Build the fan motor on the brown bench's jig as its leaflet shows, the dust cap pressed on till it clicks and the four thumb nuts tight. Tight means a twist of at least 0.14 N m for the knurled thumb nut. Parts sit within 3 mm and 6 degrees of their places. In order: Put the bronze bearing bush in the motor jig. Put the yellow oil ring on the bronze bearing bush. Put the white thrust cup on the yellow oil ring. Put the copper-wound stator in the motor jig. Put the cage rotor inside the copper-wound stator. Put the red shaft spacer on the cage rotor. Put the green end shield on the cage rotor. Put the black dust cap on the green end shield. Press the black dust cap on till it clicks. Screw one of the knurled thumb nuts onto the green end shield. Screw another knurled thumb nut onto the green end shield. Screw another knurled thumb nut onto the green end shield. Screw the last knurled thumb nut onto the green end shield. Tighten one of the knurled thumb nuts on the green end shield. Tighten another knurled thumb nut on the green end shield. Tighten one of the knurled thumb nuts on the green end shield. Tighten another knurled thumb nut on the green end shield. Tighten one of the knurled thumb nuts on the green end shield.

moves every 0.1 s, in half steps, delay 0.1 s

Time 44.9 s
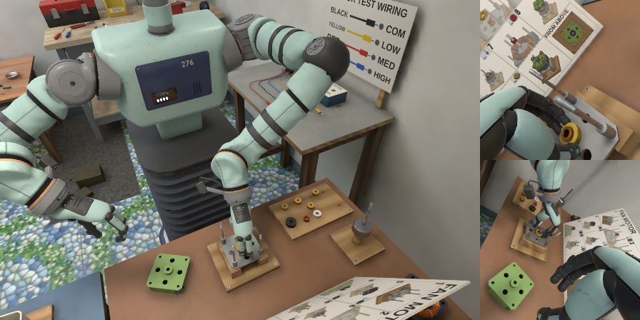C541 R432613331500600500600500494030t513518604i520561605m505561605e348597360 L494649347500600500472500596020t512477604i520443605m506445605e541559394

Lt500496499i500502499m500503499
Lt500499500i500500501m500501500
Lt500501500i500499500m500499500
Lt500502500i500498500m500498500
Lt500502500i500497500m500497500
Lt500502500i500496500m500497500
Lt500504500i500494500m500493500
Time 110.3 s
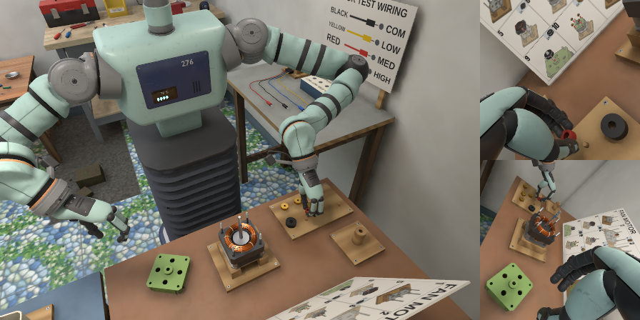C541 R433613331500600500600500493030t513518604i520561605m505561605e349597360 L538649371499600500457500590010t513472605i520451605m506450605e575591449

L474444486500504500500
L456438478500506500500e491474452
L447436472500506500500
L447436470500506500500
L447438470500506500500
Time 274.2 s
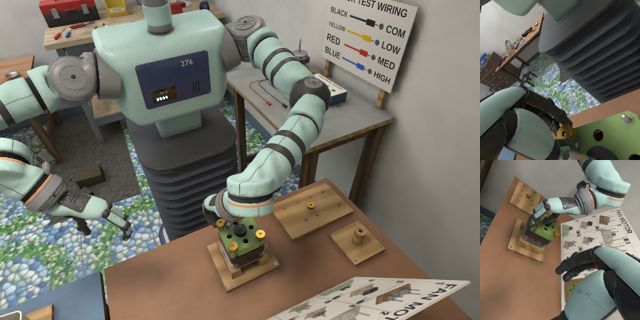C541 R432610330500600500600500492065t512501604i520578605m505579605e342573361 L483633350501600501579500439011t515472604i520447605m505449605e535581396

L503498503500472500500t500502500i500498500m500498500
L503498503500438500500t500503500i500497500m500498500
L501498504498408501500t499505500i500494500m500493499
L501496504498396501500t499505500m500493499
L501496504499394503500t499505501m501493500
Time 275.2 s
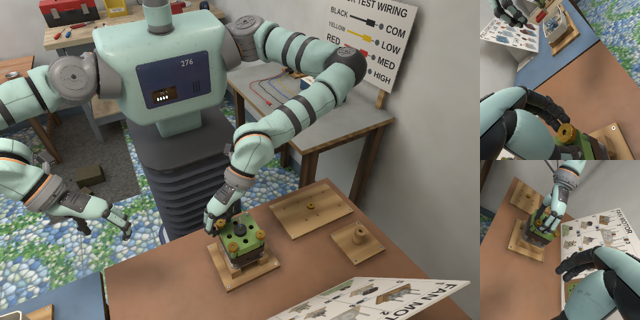C541 R432610330500600500600500492065t512501604i520578605m505579605e342573361 L483633350500600502564498577027t513480604i520441605m505440605e556570409

L499494503498396501500
L498496501497394499500
L500496500499396498500
L499496503499396498500
L499496503499398496500
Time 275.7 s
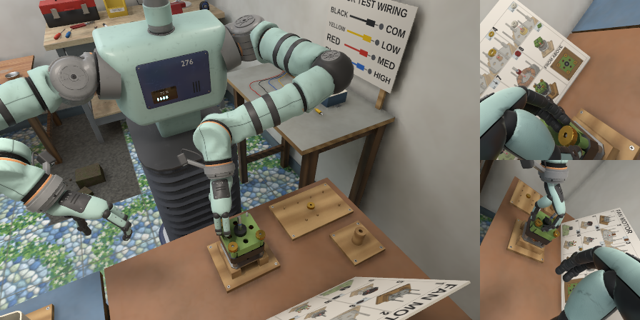C541 R432610330500600500600500492065t512501604i520578605m505579605e342573361 L483633350498600501481498598027t513480604i520441605m505440605e546569401

L501496502499418496500
L501496504499438496500
L502496506501448497500
L500500506502452499500e419424487
L503498503500468500500e423416494
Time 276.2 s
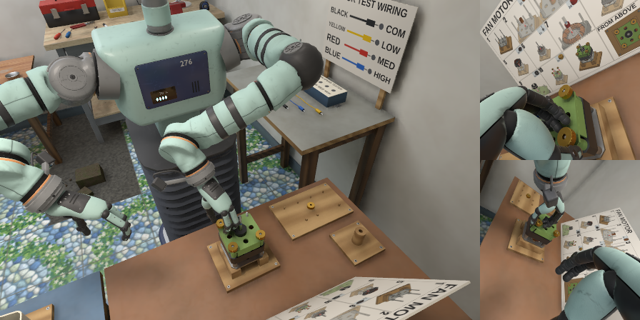C541 R432610330500600500600500492065t512501604i520578605m505579605e342573361 L483633350499600500418499557027t513480604i520441605m506441605e528560392

hold
hold
Lm498500501
Lt500499500i500503500m498501501
Lt500496500i500505500m498505500
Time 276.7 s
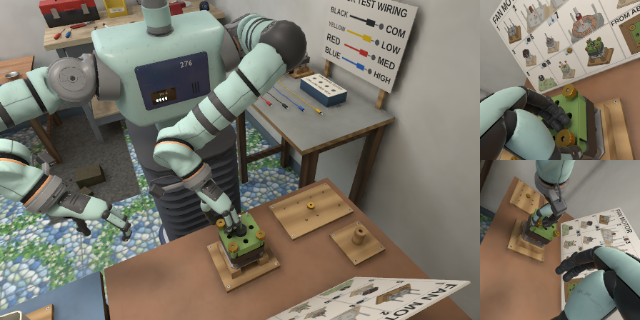C541 R432610330500600500600500492065t512501604i520578605m505579605e342573361 L483632349500600500413500550026t513480604i520441605m507442605e518549392

Li500505500
Lt499496500i500506500m499506500
Lt499500500i500501500m499500500
Lt500497499i500502499m499500499
Lt501492498i499502499m499502498
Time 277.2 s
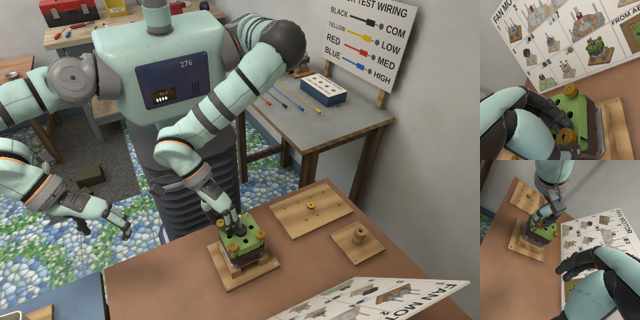C541 R432610331500600500600500492065t512501604i520578605m505579605e342573361 L483632350500600500413500549018t513477604i520447605m506447605e518549392

Lt501490497i499504498m499503498
L504498505500504500500t500492498i499503499
L505498507498540501500t500491498i500504499m499504499
L505498509499582503500m499505498
L505498509501602502500
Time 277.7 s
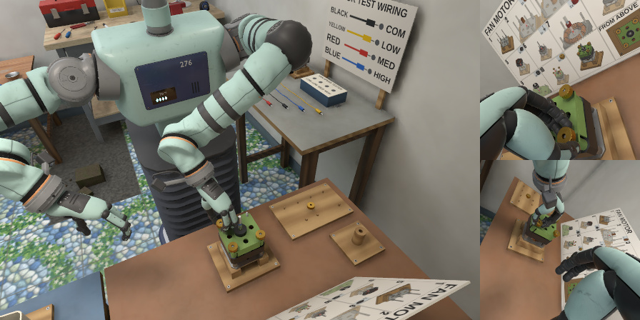C541 R432610330500600500600500492065t512501604i520578605m505579605e343573361 L483633350500600500425500567013t514474604i520449605m505448604e521550392

L503498508501608502500t499492498i499505499m500503499
L502498506499610503500e600538547
L502498506498610501500
L502498506498610501500
L503500508501610502500e537488531
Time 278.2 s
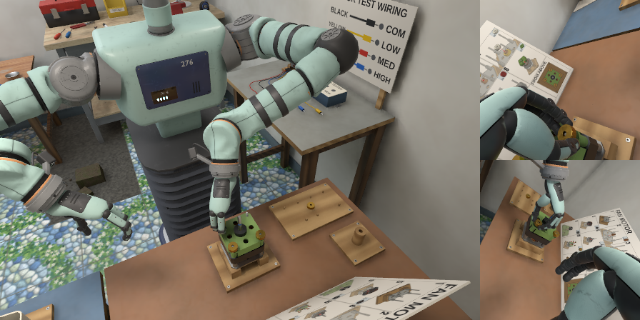C541 R432610330500600500600500492065t512501604i520578605m505579605e342573361 L483633351500600501517499599012t515472603i520447605m505447605e547558403

L503500508501594502500e505460513
L501498504498576501500t499496499i498508498m500507498e494472502
L501498504496568501500e512528504
L503498503498576501500e529598509
L506498504500594500500t501494498
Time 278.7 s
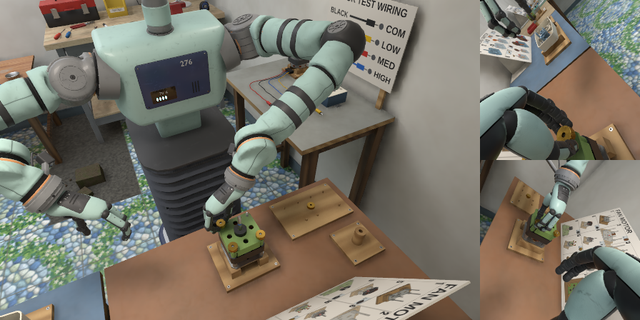C541 R432610330500600500600500492065t512501604i520578605m505579605e342573361 L483633351501600501582499557013t513473604i520448606m505447605e552555407

L504500505501608502500
L502498506499612503500
L502498506499610503500i499507497
L501498504501608502500t502493498e418536451
L503496503500580500500e431530463
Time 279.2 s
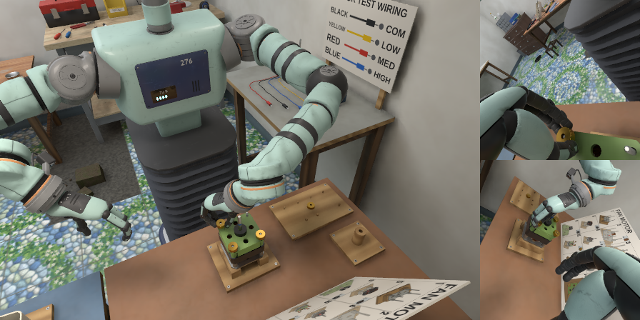C541 R432610330500600500600500492065t512501604i520578605m505579605e342573361 L483633351500600500592500460013t512474604i519449605m505447605e545577401

L503498503497536499500
Lt502493498i500504499m500504498
Lt501495499
Lt501494498
L503498503500498500500t501497499i499502499m500502499
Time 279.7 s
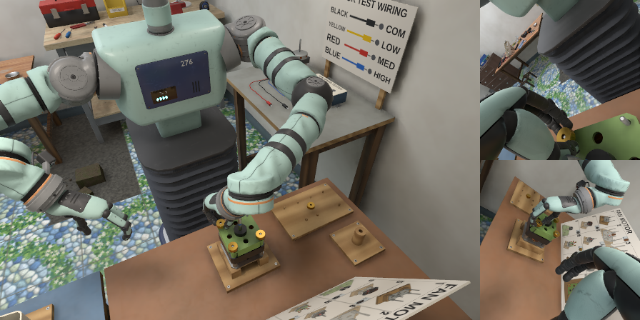C541 R432610331500600500600500492065t512501604i520578605m505579605e342573361 L483633351500600500578500438014t513474604i520449605m505448605e537581396

L504498505t500500499i499500500m500500501
L504498505500492500500t500501500i500499500m500499500
L504498505500482500500t500502500i500498500m500498500
L502498506500456500500i500497500
L501498504499422498500t500503501i500496500m500497500
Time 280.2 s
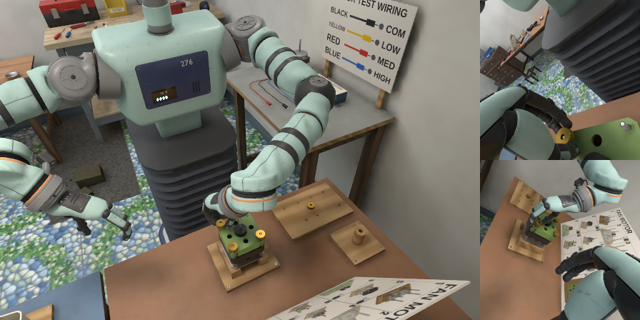C541 R432610330500600500600500492065t512501604i520578605m505579605e342573361 L483633351500600500585500447017t513476604i520447605m505445605e538581397

L503498503500402500500t500503500m500497500
L503498503501394502500t500502500m500497500e566480546
L501498504498394501500
L501496502498394501500i500499500m500499500
L499496504499398503500i500499500
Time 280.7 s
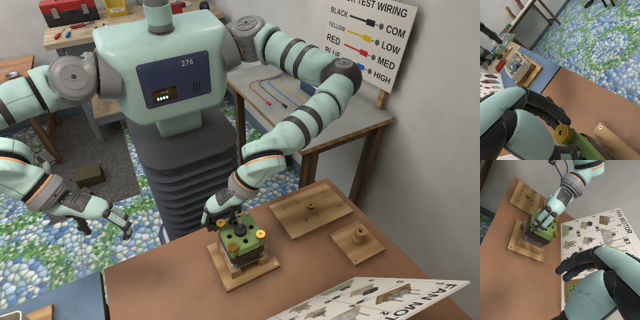C541 R432610331500600500600500492065t512501604i520578605m505579605e342573361 L483633351502600501593498537025t513479604i520443605m505441606e554576408

L498496505499406503500i500499500e506476506
L499496504499406503500t500501501
L501496502497400503500
L501496502496396501500
L501498504498396501500
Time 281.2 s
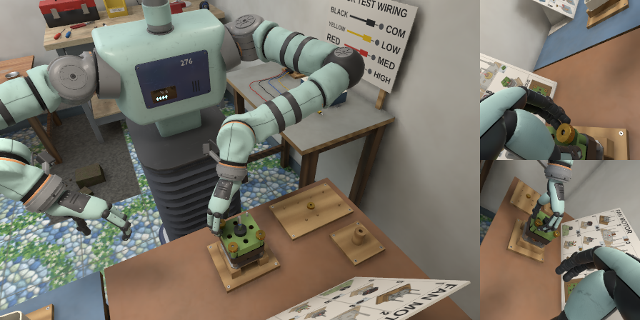C541 R432610331500600500600500492065t512501604i520578605m505579605e342573361 L483633351499600501524499597027t513480605i520442605m506439605e555570408

L501498502498396501500
L499498503499394498500e415470446
L498496505499402498500i500499500
L498496505499418498500i500499500
L499498504501432497500e422448473
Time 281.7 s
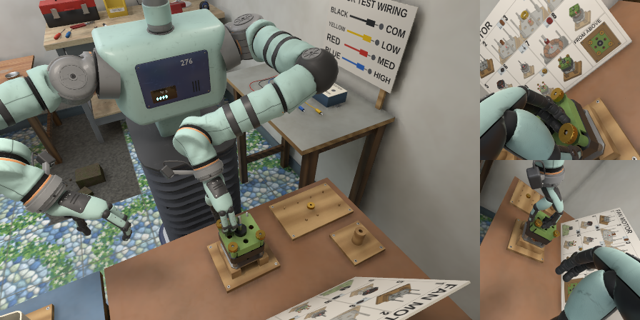C541 R432610330500600500600500492065t512501604i520578605m505579605e342573361 L483633351499600499435500576027t512480605i520441605m506441605e536565396

L500502506502442499500e388390483
L504500505500462500500e407404495
L507494502
hold
Lm500498500
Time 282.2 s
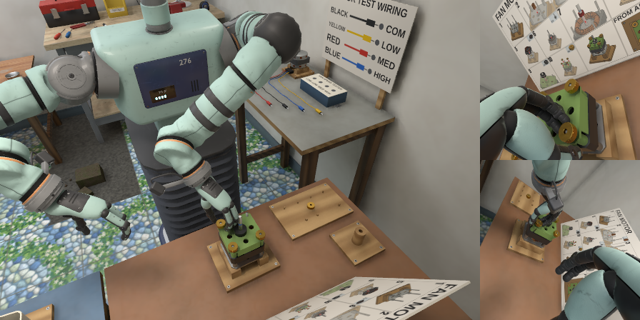C541 R432610331500600500600500492065t512501604i520578605m505579605e343573361 L483633351500600500412500548026t512480605i520441605m506443605e516546392

Lt500496500i500502500m500502500
Lt500494500i500504500m500504500
Li500504500m500504500
Lt500495500i500504500m500503500
Lt500499499i500505500
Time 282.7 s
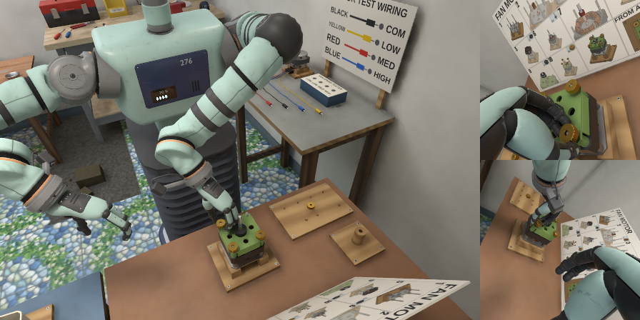C541 R432610330500600500600500492065t512501604i520578605m505579605e343573361 L484633351500600500412500548018t512476605i520444605m505447605e516546392

Lt500500499
Lt501495499i500501500m500501500
Lt501491498i499501499m500502499
L501498502498508501500t501493499m500501499
L501498497498546501500
L502500495500588500500t501493499i500503500m500501500
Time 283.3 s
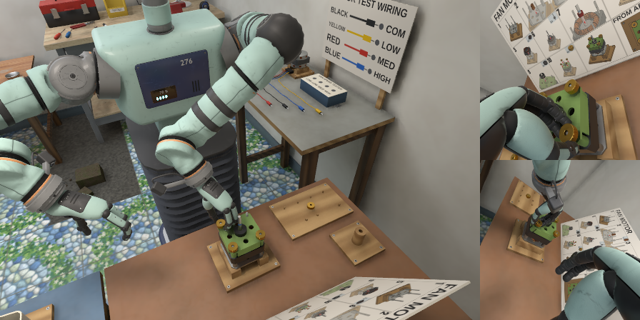C541 R432610330500600500600500492065t512501604i520578605m505579605e342573361 L483633351499600499414500551014t512474604i520446605m505450605e517546392

L502498495500606500500t501492498i500503499
L501498497498608501500t502490497m500503499e602534535
L502500499498608501500t502488497
L500498500498608501500t502487497i499503500m500503499
L500498500500606500500t501487496i499503499e559506538
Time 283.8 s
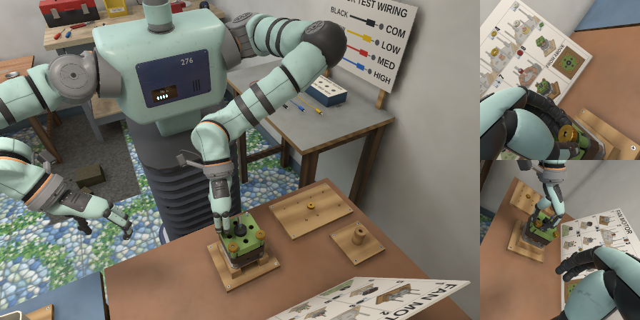C541 R432610331500600500600500492065t512501604i520578605m505579605e342573361 L483633350500600500490500599014t512475605i520447605m505450604e542554400

L499500503501604502500t501490497i499503499m500503499
L499498503501584502500i500504499e494458506
L497498503499562503500e468444493
L496498501499550503500t501501501i500498501m500498502e485482495
L496496499498548501500t502498500i499501500m500499501
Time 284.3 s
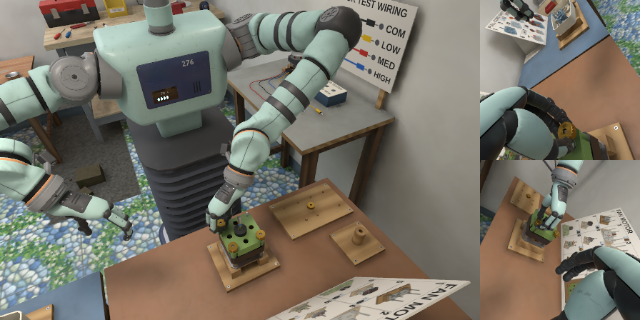C541 R432610330500600500600500492065t512501604i520578605m505579605e342573361 L484633350500600501568499574006t511468603i520447605m505453603e546546405

L498498501500562500500t502492498i499503499m500502500
L501498504500586500500
L503498503501602502500t502492498i500502499m500502499
L501498504501608502500t501496499i500502500
L498498505500610500500t500499500m500501500
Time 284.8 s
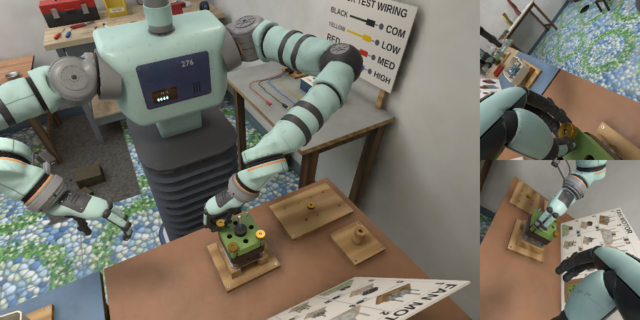C541 R432610330500600500600500492065t512501604i520578605m505579605e342573361 L483633350501600500599499513008t512469604i520446605m505451605e551569404

L498498505500608500500i500503500e416558456
L502498506500582500500t500499500e427552469
L504498505499538498500
L504498505
hold
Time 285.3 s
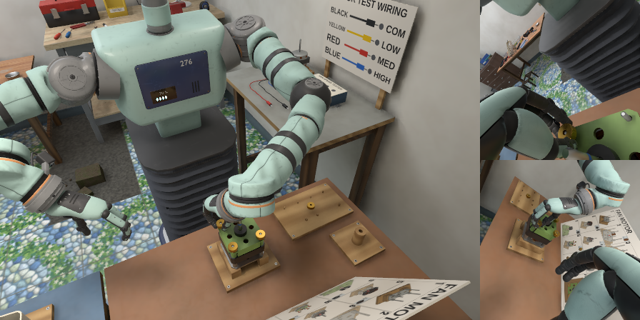C541 R432610330500600500600500492065t512501604i520578605m505579605e342573361 L483633350499600500578501438009t512470605i520446606m505451605e535581396

hold
Lt501499500i500501500m500501500
L503498503499496498500t500501500i499500500m500501500
L503498503500488500500t500502500i500498500m500498500
L501498504500476500500t500504500i500496500m500496500
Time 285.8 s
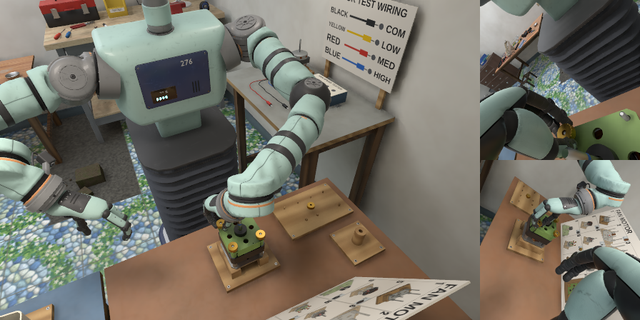C541 R432610330500600500600500492065t512501604i520578605m505579605e342573361 L483633350500600500579500438010t512470605i520447606m505450606e535581396

L501498504499444498500t500505500i500496500m500495500
L503498503500412500500t501508500i500493500m500492500
L504498505498398501500i500496500
L504498505498394501500t501505500i500499500
L501498504499394503500m501498500
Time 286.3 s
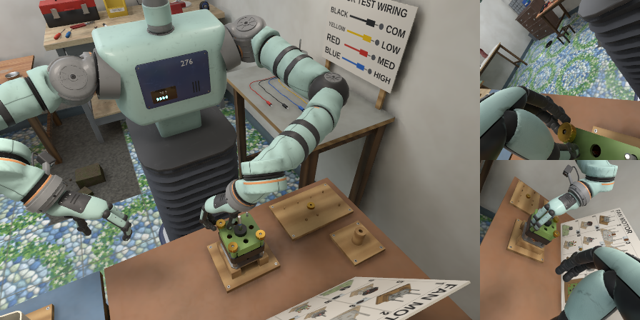C541 R432610330500600500600500492065t512501604i520578605m505579605e342573361 L483633350501600500600499495024t512478605i520440606m505442606e549581404

L499498503499396503500
L499498503499400503500
L498498505499404503500
L498498505499402503500
L501496502497396503500
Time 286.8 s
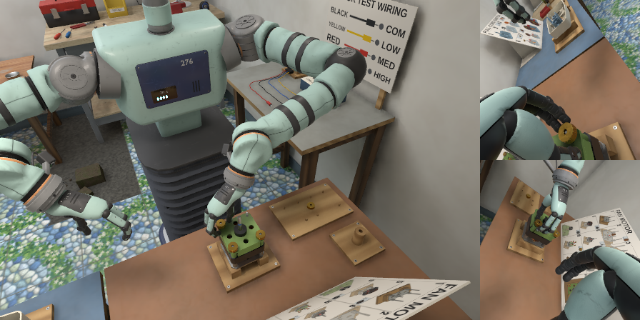C541 R432610331500600500600500492065t512501604i520578605m505579605e342573361 L483633350501600501568498574028t512481604i520441606m506441606e556570409

L500496500496394501500t501500500m499502499
L503498501497394499500
L501500504500396500500e423474447
L499498503499396498500
L499498503499414498500
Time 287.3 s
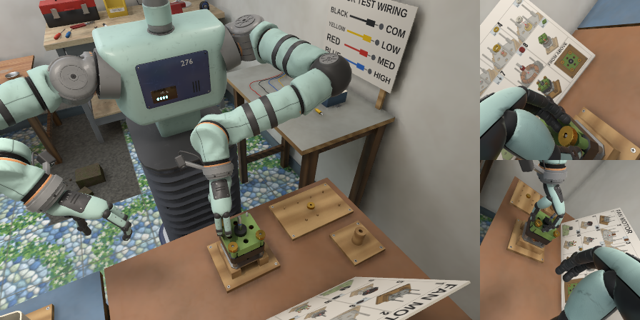C541 R432610330500600500600500492065t512501604i520578605m505579605e342573361 L483633350498600500466499594028t513481604i521441606m505441605e543569399

L501498504499436498500
L501498504499446498500
L498500507502450499500e417422483
L501498504502466499500e416406492
L504496501500484500500
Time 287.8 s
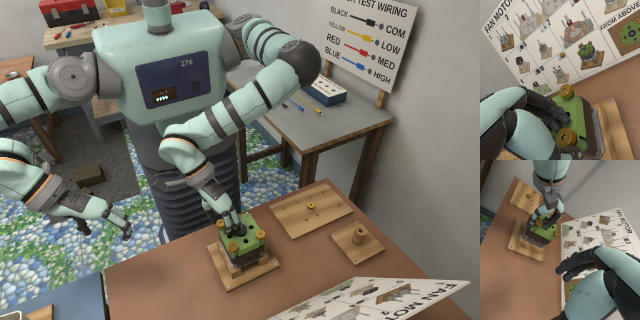C541 R432610330500600500600500492065t512501604i520578605m505579605e342573361 L483633350499600499419500559027t513481604i520441606m505441605e523555392

hold
Lm500497501
hold
Lt500496500i500506500m500503501
Lt500495500i500507499m500504500
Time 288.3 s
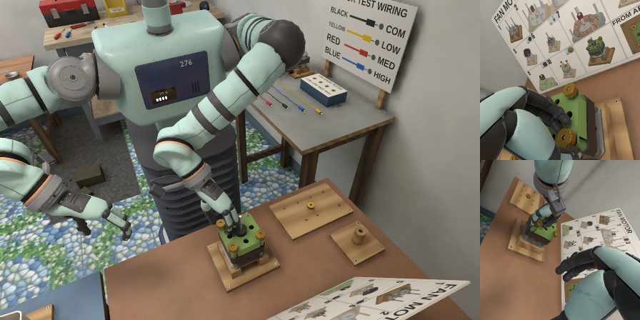C541 R432610330500600500600500492065t512501604i520578605m505579605e343573361 L483633350500600499413501549026t513481604i520441606m506444605e518549392

Lt500495500i500507499m499505500
Lt500499500i500502500m499501500
Lt500495499i499502500m500501500
Lt501491497i499503499m500502498
L503498503498518501500t501489497i499504498m500503498
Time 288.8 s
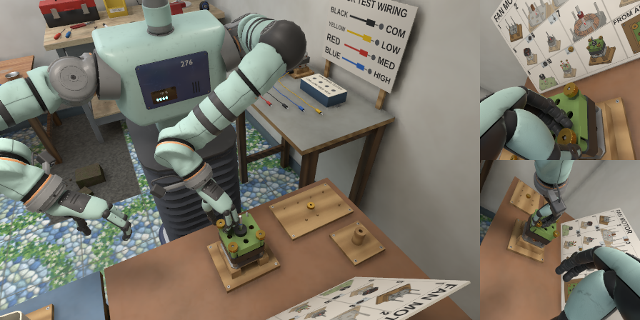C541 R432610330500600500600500492065t512501604i520578605m505579605e342573361 L484633350500600500413500549018t513478605i520447605m505448605e518549392

L504498505500562500500
L506496506500596500500t500489497i500504499m500504499
L506496506499606503500t498489497e604532535
L504496505499608503500
L503496503498610501500
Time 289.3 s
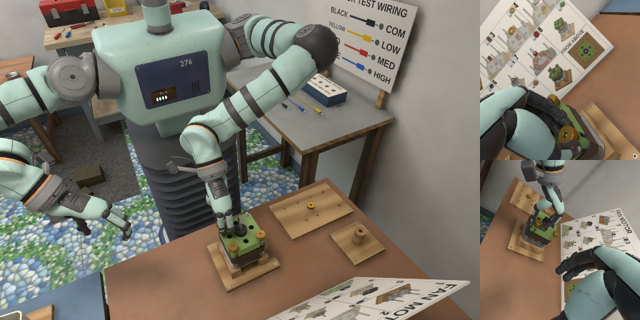C541 R432610330500600500600500492065t512501604i520578605m505579605e342573361 L483633350499600500465499594014t515476604i521448605m506450604e535553396

L503498503498610501500t497491498
L504498505498608501500e552500539
L504498505498602501500i498507498
L503496503498584501500t500493498m500504498e491452505
L501494502498568501500m500504499e491474499
